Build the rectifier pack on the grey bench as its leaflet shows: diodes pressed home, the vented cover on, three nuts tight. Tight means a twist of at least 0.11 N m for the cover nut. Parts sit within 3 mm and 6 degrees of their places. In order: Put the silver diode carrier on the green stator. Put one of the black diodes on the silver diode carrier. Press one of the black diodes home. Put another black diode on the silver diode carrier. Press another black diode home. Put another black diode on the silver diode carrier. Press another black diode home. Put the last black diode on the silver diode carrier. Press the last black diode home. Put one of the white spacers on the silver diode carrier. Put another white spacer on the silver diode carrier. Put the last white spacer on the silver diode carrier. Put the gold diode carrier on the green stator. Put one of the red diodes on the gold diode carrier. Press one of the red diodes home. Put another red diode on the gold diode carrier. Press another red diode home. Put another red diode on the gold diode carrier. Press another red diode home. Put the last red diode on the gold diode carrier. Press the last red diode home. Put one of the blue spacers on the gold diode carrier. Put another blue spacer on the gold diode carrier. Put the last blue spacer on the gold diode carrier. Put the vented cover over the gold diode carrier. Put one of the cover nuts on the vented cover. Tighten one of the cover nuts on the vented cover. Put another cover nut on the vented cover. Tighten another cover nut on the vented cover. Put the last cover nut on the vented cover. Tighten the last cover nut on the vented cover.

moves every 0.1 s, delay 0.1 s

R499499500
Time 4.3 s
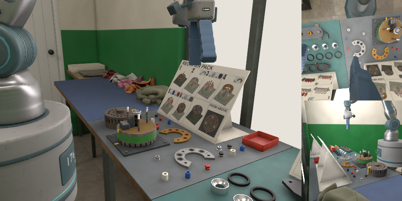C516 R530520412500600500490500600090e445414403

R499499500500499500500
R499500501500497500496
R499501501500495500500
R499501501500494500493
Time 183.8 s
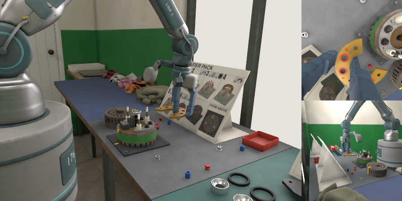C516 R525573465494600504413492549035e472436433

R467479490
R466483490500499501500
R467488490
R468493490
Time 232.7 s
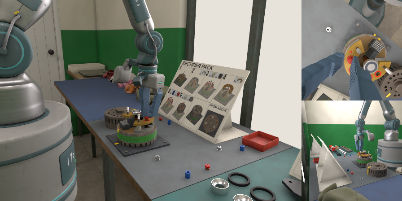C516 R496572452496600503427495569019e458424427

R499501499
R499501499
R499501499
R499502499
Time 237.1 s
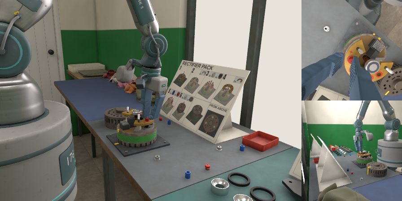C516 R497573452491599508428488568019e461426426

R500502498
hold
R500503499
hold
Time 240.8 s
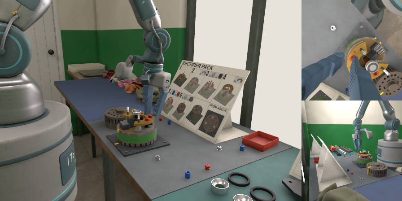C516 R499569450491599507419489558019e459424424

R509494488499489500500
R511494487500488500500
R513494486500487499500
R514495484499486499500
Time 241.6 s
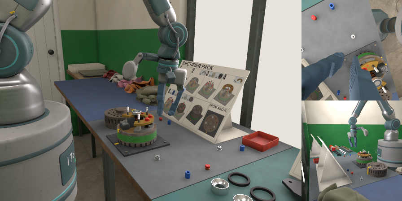C516 R511565437490599502403489521019e463424418

R522500478499483499500
R522503478499483499500
R522506477499482499500
R521508478500482499500
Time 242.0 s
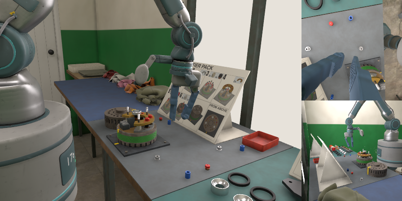C516 R519566429490599500401490499019e468427414

R520510478500482499500
R520511479499483499500
R519512480499483499500
R518514482500484499500
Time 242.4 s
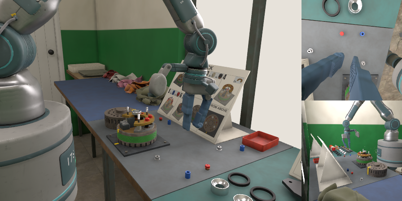C516 R530571419491600497405490469019e475432411

R517514483500485499500
R515514484499485499500
R512515486499486499500
R510515489500487499500
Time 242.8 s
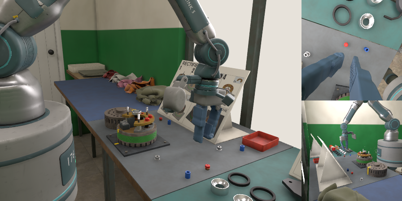C516 R537578412492600495415491448019e482438408

R508515491500488499500
R506515493500488499500
R504514495500489499500
R502513497500489499500
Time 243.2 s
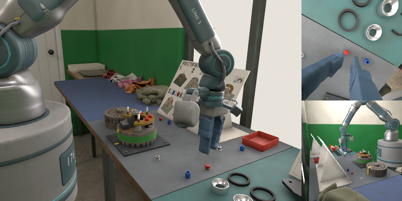C516 R540585408494600494426491433019e487443407

R501511499500490499500
R500510500500492500500
R500509500500494500500
R500508499
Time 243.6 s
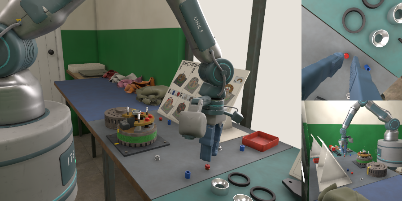C516 R541590407495600493436492424019e490447407

R499507499
R499504500
hold
hold
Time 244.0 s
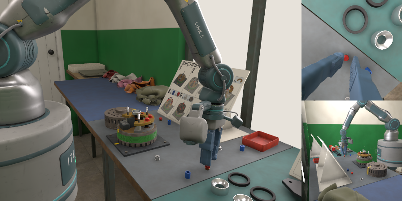C516 R541593407495600493437492423019e491449407

hold
hold
hold
R499498501
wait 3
R499500500
R499501501
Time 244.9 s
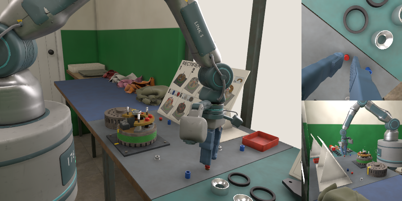C516 R541593408495600493437492423019e491449407

R499502502
R499502502
R500502502
R500501501500500501500
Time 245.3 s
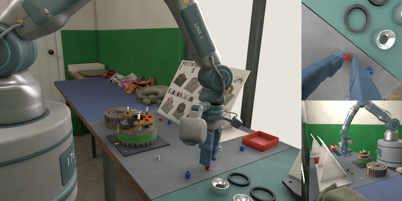C516 R541594408495600493437492423019e492450407

hold
hold
R498499500
hold
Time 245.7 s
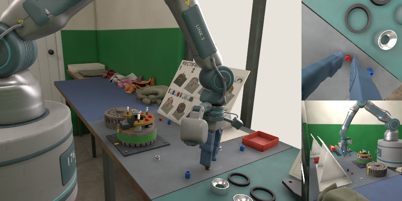C516 R541594409494600493437491423019e492451408

hold
R499500500
R499501500
R499503500
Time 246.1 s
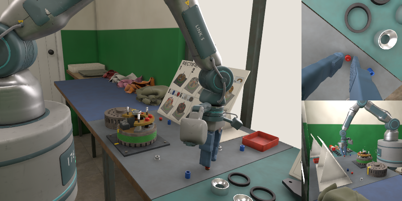C516 R541595409494600493437491423019e492451408

R499504500
R499505500
R499505500
R499505500
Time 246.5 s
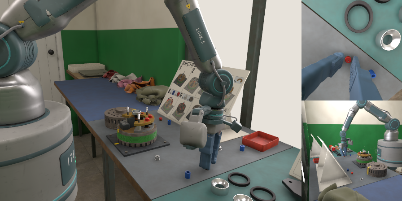C516 R541597409494600493437491423019e493452408

R499504500
R499502500
R499501500
hold
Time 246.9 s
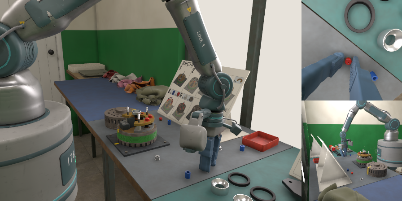C516 R541599409494600493437491423019e494454408

R500500500
hold
hold
hold
R499499501500500499496
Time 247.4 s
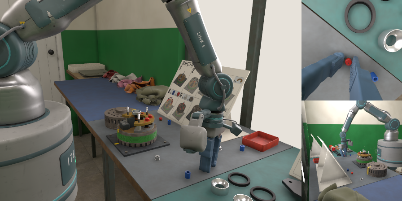C516 R541599409494600493437491423019e494454408

hold
R499499501500500500500
hold
hold
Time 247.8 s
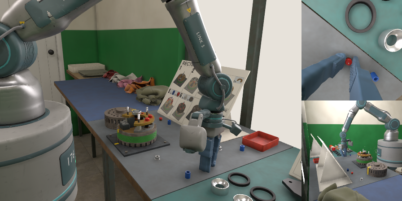C516 R541599409495600493437491423015e494454408

hold
R499499500500500500496
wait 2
R499499500500500500506
R499499500500500500505
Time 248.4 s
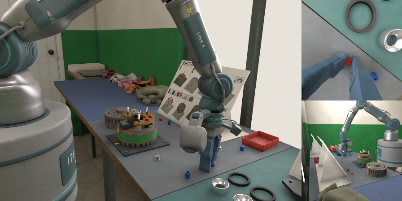C516 R541599409494600493437491423014e494454408

hold
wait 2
R499493500
R499488500
R499484500500499500500
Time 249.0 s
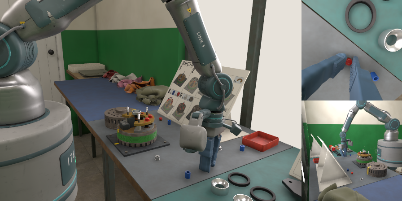C516 R541599409494600493437491423014e494454408

R498483500
R497481502500498500500
R495479504500497500500
R493476507499497500500
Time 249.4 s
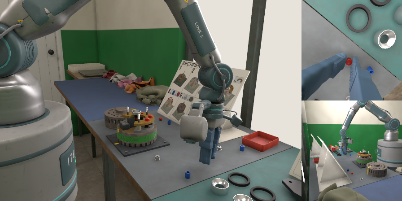C516 R541592409495600493438491422014e491449408

R490475511499497501500
R486475516500496501500
R483475520500496500500
R479476523500496500500
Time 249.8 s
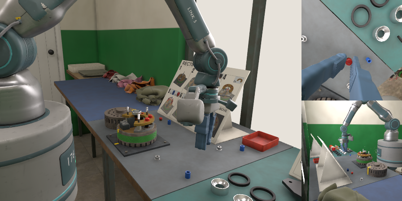C516 R537582414495600492442491419014e484441411

R476476526500496501500
R474477529500495501500
R472478532500495501500
R470481533500495501500
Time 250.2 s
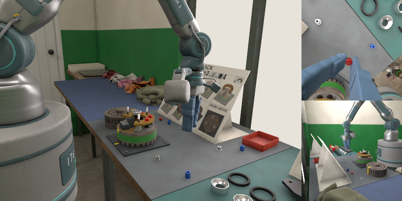C516 R528572425496600491448490415014e474432416

R469483534500495501500
R470486534500496501500
R471489534500496501500
R471493534501495501500
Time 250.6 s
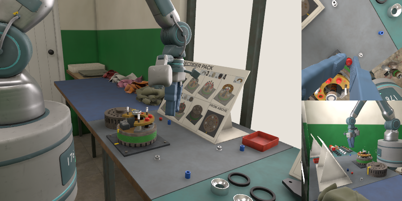C516 R515565440496599490454489412014e464426423

R471495533501495501500
R473496530500496500500
R476498527500496500500
R478500524500496501500
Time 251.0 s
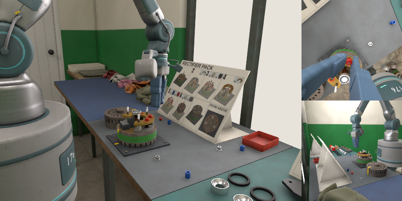C516 R504563454496599489460488409014e456424430

R480501521501497501500
R483501518501497501500
R485500516500497500500
R487501513500498500500
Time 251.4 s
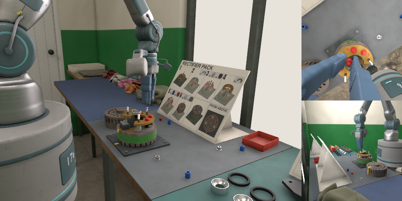C516 R496563464496599489465488407014e453424435

R488502511500498500500
R491505508
R494506506
hold
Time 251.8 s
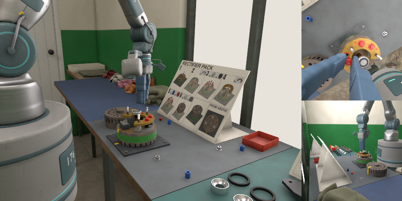C516 R491565469497599488467488406014e451425438

R498500500501500500500
hold
hold
hold
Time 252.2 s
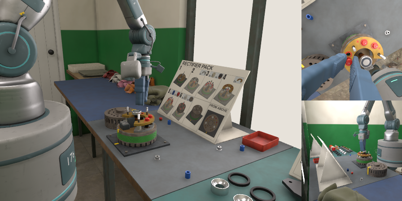C516 R490566470497599489467488406014e451425439

hold
hold
R500499498
hold
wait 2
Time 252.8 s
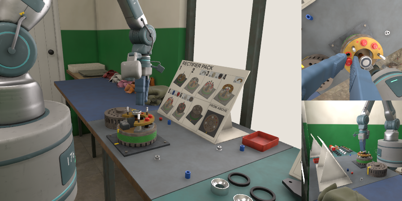C516 R491566470496599489467488406014e452425439

R498499499
R498500499
R498501499
R498502498501499500500
hold
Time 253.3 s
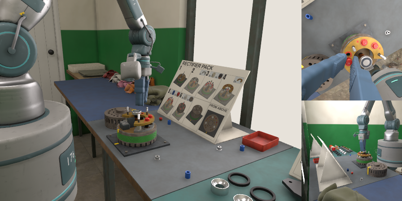C516 R490567470497599489468488406014e452425439

R499500499
hold
hold
R499499499
hold
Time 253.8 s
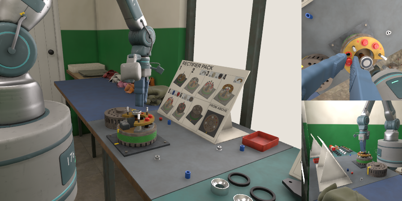C516 R490568470497599489468489406014e452426439

hold
R499501498500500498500
R499503498500500497500
R499506499
R500509499
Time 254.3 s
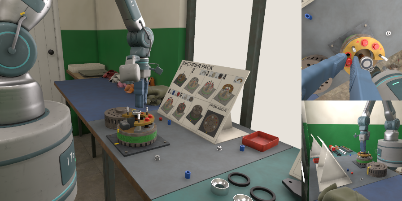C516 R490569470499599489468490406014e452426440

R500511499
R499509499
R499507499
R499504499
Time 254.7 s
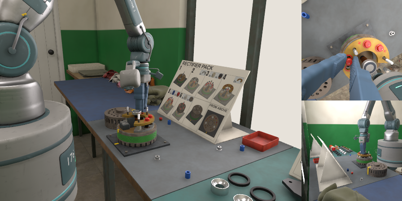C516 R490574470499599489468490406014e454428442

R499502499
hold
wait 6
R499500499
hold
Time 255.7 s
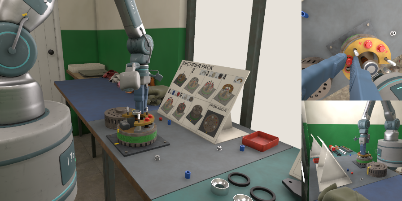C516 R490575470499599489468490406014e455429443

R500500499
hold
R499500499
hold
R499500499
hold
R499499499
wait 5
R499499499500500500514
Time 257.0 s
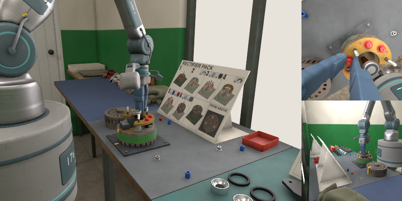C516 R490575470499599489468490406014e455429443

R499499499500500500506
hold
R500498499
hold
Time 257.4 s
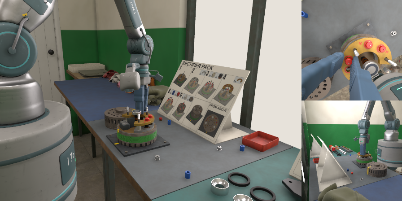C516 R490575470499599489468489406020e455429443

R499498499
R499497499
R499495499
R499491498
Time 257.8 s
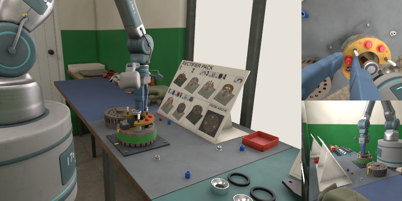C516 R490575470499599489468489406020e455429443

R499489498
R499489499
R499493500
R500497502501501501500
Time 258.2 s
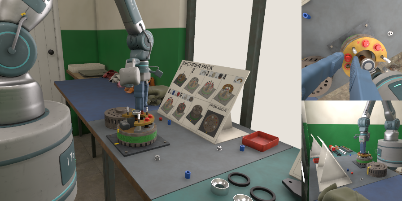C516 R490571470499599489468490406020e453427441

R501499503
R502499503501500501500
R500499501501500501500
hold
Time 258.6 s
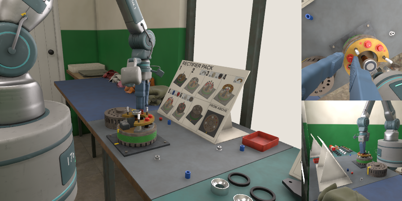C516 R491571471498600490468490406020e453427441

R499499499
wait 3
R499499500
R500500500
R500501500
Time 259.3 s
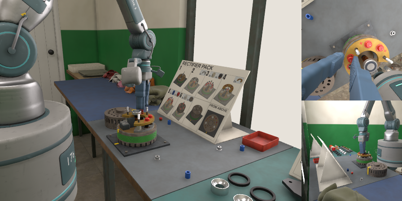C516 R491571472497600491467490406020e454428441

R499501499
hold
R499500499
R499501499
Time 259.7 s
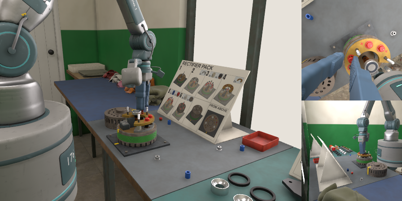C516 R491571472497600491467490406020e454428442

R499502499
R499502499
R499502499
R499503499
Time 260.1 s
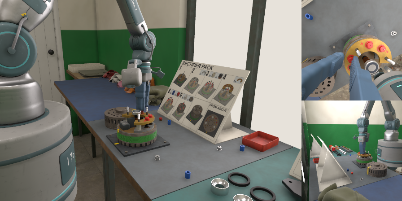C516 R491572472497600491467490406020e454428442

R499503499
R499503499
R499504499
hold
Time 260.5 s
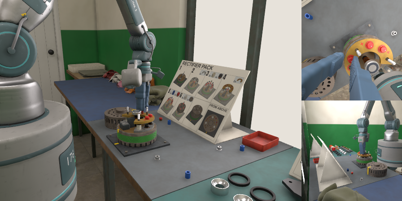C516 R491572472497600491467490406020e455429442

R499504499
R499505499
hold
R499506499
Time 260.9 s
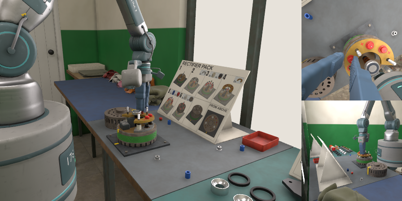C516 R491573472497600491467490406020e455429442

hold
R499506499
R499506499
R499507499
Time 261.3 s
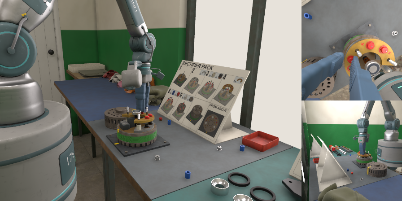C516 R491573472497600491467490406020e455429443

R499508499
hold
R499509499
R499510499
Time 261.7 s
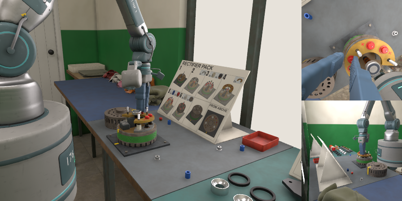C516 R491573472497600491467490406020e455429443

R499511499
R499499499
hold
hold
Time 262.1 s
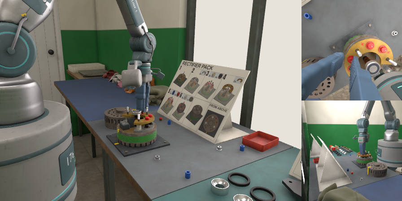C516 R491573472497599490467490406020e455429443

hold
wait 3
R499499498
R499498498
hold
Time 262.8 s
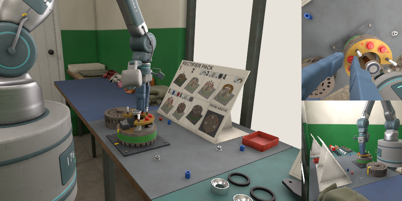C516 R491573472497600491467490406020e455429442

R499497499
R499495499
R499492499
R499488499500499500500
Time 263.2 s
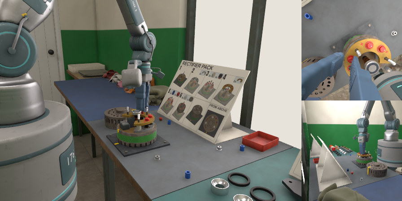C516 R491572472497600491467490406020e455428442

R500485502500496500500
R503484505501494500500
R506486511500492500500
R509488517500491500500
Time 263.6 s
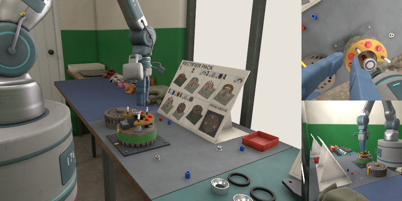C516 R492567473498600491472491404020e452426440

R511491523500490500500
R514493526501490500500
R517495530501489500500
R518497534500488499500
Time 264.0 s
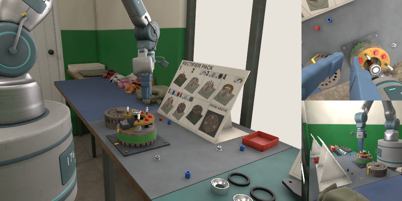C516 R497563482499600491486491401020e453428443

R519498537500487499500
R520501539501487500500
R520507538501487500500
R519514535501487499500
